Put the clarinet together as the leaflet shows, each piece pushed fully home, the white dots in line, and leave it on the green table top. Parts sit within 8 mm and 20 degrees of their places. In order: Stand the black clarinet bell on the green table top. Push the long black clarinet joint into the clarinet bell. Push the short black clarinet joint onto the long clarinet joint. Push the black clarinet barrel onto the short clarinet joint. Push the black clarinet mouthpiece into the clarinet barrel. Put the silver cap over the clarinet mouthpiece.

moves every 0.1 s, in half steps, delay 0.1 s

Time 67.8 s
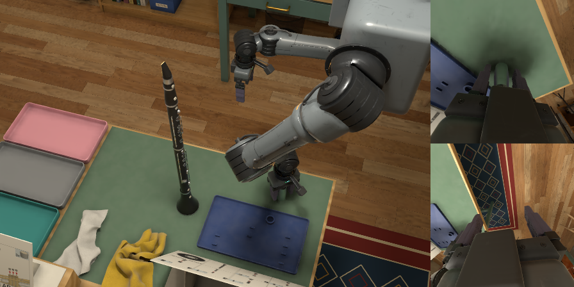C555 R516853552500600500531500595094e602791530 L544899473501600500593499537035e513775427

L499500498500500500465
hold
hold
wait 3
L500480500
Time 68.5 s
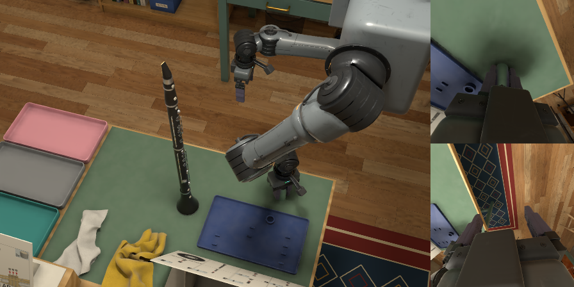C555 R516853552500600500531500595094e602791530 L544899473501600500593499537029e513775427

L500458500
L498448501
L501452502
L501470502
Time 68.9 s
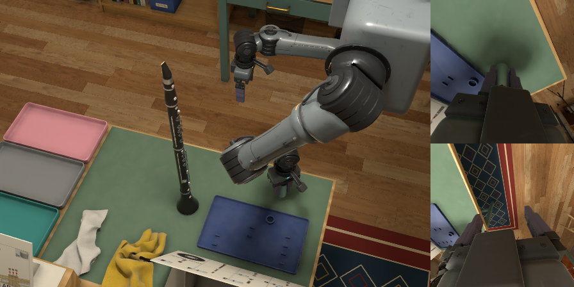C555 R516853552500600500531500595094e602791530 L544890473501600500593499537029e508772423

hold
hold
hold
hold
hold
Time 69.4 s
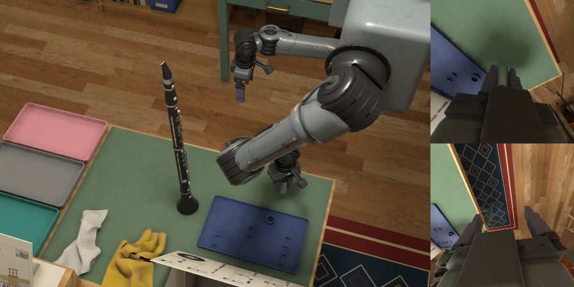C555 R516853552500600500531500595094e602791530 L544888473501600500593499537029e508772423

L497470499e484486497
L491436499e468474487
L476416497e461466477
L468406494e460462473
